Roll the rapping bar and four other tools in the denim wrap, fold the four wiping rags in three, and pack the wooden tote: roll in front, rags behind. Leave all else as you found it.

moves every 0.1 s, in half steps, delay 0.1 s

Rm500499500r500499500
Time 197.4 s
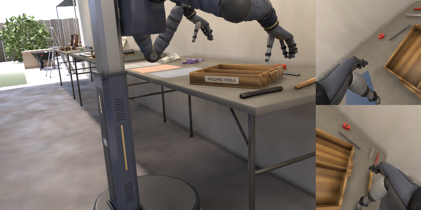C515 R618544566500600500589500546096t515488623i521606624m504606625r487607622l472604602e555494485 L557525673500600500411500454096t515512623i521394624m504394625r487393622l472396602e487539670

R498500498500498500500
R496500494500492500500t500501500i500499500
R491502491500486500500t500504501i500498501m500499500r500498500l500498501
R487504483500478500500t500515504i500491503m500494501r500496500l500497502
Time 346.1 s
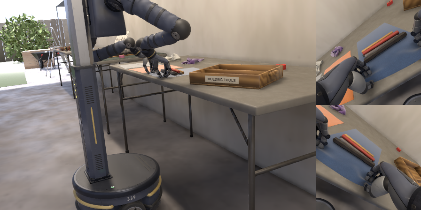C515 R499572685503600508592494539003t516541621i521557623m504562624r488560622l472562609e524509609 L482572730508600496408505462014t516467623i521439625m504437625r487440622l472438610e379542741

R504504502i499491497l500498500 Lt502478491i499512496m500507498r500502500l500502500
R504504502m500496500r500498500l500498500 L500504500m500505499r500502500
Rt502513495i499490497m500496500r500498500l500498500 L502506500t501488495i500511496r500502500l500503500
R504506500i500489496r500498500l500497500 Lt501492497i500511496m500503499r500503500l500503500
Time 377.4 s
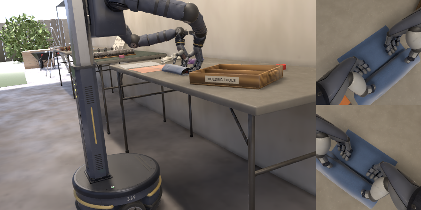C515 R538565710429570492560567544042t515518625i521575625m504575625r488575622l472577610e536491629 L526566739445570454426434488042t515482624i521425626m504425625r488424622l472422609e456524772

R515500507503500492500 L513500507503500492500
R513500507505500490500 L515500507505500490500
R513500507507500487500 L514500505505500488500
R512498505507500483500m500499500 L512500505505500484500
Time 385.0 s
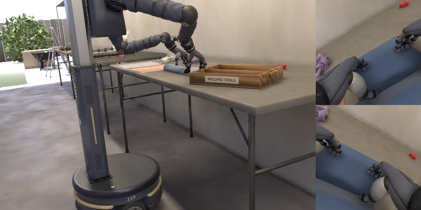C515 R549570711485598516592507539063t515510625i521586625m504589625r488586621l472587609e533494617 L534570745501598478408492461071t515497624i521410625m504411625r488407622l472408608e436533775

R508488499t500492500i500504500m499500501r500503500l501502500 L505490510502500500500t500492500i500504500m500501500
R512482501498500498500t499489500i500505500m499500500r500502500l500501500 L509484513t501483500i500508500m500505499r499507500
R518482503498500496500m500501500r500502500l500502500 L515482515504502500500t501473497i500514499m500509498r499504500l500502500
R527488506498500494500t500501500i500496500m500495500r500495500l499498500 L519488519506502500500t500499500i500502500m500503500l500502500
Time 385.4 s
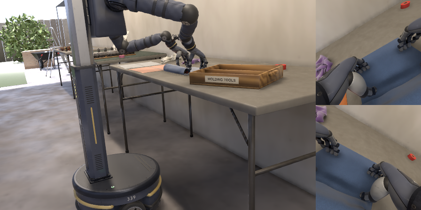C515 R551568711486598515592507539062t515509625i521586625m504586625r488587621l473588609e534493617 L536568747501598479408493461055t516485624i521416625m504414625r488415622l473414609e437533776

R537496511496500494500t500504500 L528496522508500499500i501500500m500503500r500502500
R545502515494500494500t500505500i500495500m500495500r500495500l500495500 L532502528510500499500t499508501i500502500m500504500r500505500l500506500
R549504514492500495500t500504500i500495500m500495500r500495500l501495500e506492534 L536504531510500501500i500505500m500505500l500505500
R549504512492500495500t500509500i500495500m500495500r500495500l501490500e506490534 L536506531510500501500t500496500i500505500m500505500r500505500l500506500
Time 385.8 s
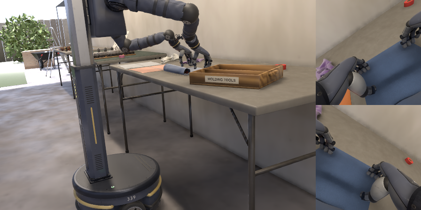C515 R559567713490599511592505539054t515512625i521581625m504581625r488581621l472584609e535492621 L542567753501599486408496461050t515485624i521421625m504420625r487419622l473419609e442530777

R545502513494500494500t500504500i500495500m500495500r500495500l500496500e506490534 L536506529508500501500t500496500i500505500m500504500r500505500l500505500
R537506511496500494500t500504500i500495500m500495500r500495500l500496500 L530510524508500499500t500496500i500505500m500504500r500505500l500505500
R529508508496500494500t500504500i500495500m500495500r500495500l500496500 L521510516506500500500t500496500i500505500m500504500r500505500
R516512503m500496500r500496500 L511512509m500504500
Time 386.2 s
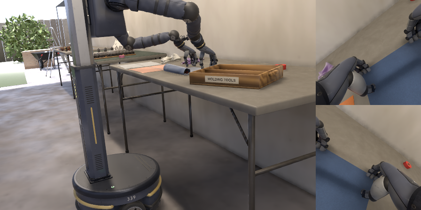C515 R568568716494600506592503539041t515518625i521574625m504574625r488575621l473577609e536490628 L549569759500600491408497461039t515480624i521427625m504425625r487425622l473425609e448527776

R506514502m500499500 L504510506t500494499i500503500m500501500
R500512500t500511498i500493499m500497499 L500510500t500499500i500500501m500502500
R500508500t500501500i500499500m500499500 L500510498t500493499i500504499
R500506500 Lt500502501i500499500
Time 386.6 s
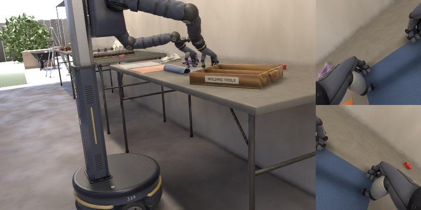C515 R570571716495600505592503539029t515526624i521569625m504571625r488572621l473574609e536491630 L550571760500600492408497461033t515476624i521429626m504428625r487428622l473426609e449527775

hold
Rm500501500 Lm500500501
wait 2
R500502500 L498504500
R500506500 L500506500
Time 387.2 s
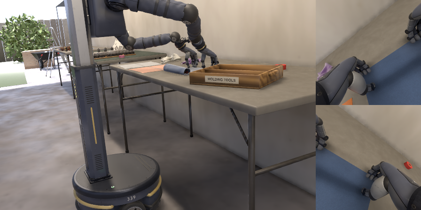C515 R570571716495600505592503539033t515522625i521571625m504571625r488572621l473574609e536492630 L550571760501600492408497461034t515478625i521429625m504429625r487428622l473426609e449527775

R500508500m500501501 L500508500
R500510500 Lm500499501
Ri500501500 L498510500
hold
R498510500m500502502
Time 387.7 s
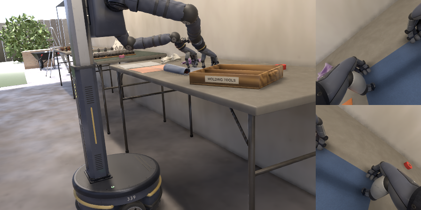C515 R570572716496600506592502539033t515522625i521570625m504570624r488572621l473574609e535492630 L550572760501600493408498461034t515478625i521429625m504429625r487428622l473426609e449527775

L498512500
R498512500i501501500m500503502 Lm500498502
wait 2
R498512498t500504499i500499500m500501501r500494500l500494500 Lt500498500i500502500m500501501r500502500l500502500
R496510498t500508498i499496499m500499500 L498512498500500502500
R496510498t500502500i499500500m500501501 L496512498t500496499r500507500l500507500
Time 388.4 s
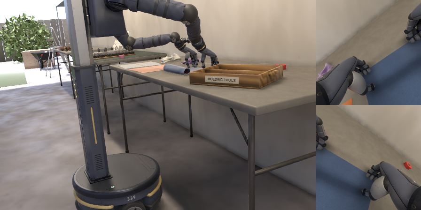C515 R570572716496600506592501538033t515523624i522571625m504570625r488571621l473573609e535492630 L550572760502600493408499461033t515477625i521429625m504429625r487428622l473426609e449527775

R496510498500500500500t500504500i500498500m500499501 L494510498t500491498i500504499m500502500
R496510496t500499501m500499501r500501500l500501500 L494510498498500502500t501485496i500507498m500503499r500505500l500505500
R494510496i500496500m500497501r500501500l500501500 L494510498498500500500t501484496i500508498m500504499
Rt500501500i500496500m500497501r500499500l500499500 L494510498t501492498i500504499m500502500r500501500
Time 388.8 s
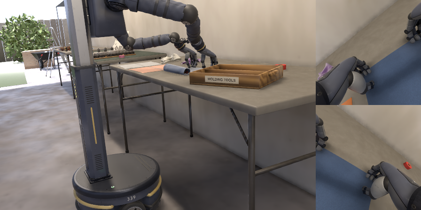C515 R569572716497600506592501539026t515528624i521569625m504569624r488566621l473568609e535493630 L549572759502600493408499461020t516468623i521434624m504432624r487435622l473433609e448528775

R496510496i500496500m500497501 Lt499508503i500499502m500501502r500499500
R496510496t500503500i500496500m500497501r500497500l500497500 L496508500t499509504i500499502m500501502r500501500l500501500
R496510496500500500500t500502500i500499500m500501501r500496500l500496500 L494508498500500502500m500501502
R496510496t500508498i500496499m500500501r500496500l500496500 Lt500501501i500502500m500503501r500503500l500503500
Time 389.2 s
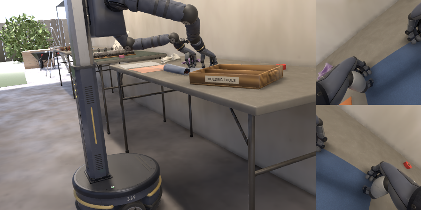C515 R569572716497600506592501539020t515529624i521565625m504564624r488565621l472567609e535493629 L549572759503600493408500461016t515467624i521437625m504436624r487435622l472434609e447528775

R496510496t501514496i500493498m500498500r500496500l500496500 L494510498t500498500m500499501r500505500l500505500
R496510498t501515496i499492498 Lt500492498i500505499m500501500r500505500l500505500
R496508498t501510497m500498500 L496512498t501486495i500508497m500502499r500504500l500504500
R496508498t500506498i500497499m500498500r500498500l500498500 L496510498t501485495i500508498
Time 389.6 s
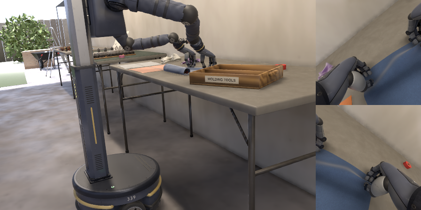C515 R568572716497600506592500539003t516542621i521558624m504561623r488560621l472562609e535493629 L548572759503600493408500462011t516464624i521440625m504437624r487440622l472438609e447528775

R496508498i500496499r500498500 L494508498
R496508498r500498500l500498500 L494508500t501495498
R496508498t500505498m500499501 L496510500i499504499m500501501r500501500l500501500
R496510496i500496499r500499500l500499500 L496510498t501495498
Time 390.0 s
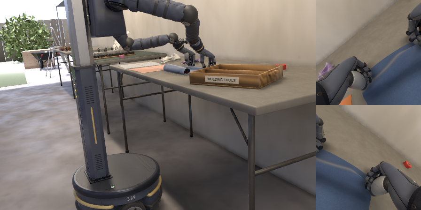C515 R567572715497600506592500539000t516544621i521557624m504559623r488558621l472560609e535493628 L547572758503600493408500462000t516454620i521444624m504440623r487442622l472440609e446529775

Rr500499500l500499500 L494510498m500502500l500501500
Ri500495499r500499500 Li500505498r500501500l500501500
R498510498m500500501 Ll500501500
Rt501506499l500499500 Lr500501500l500501500
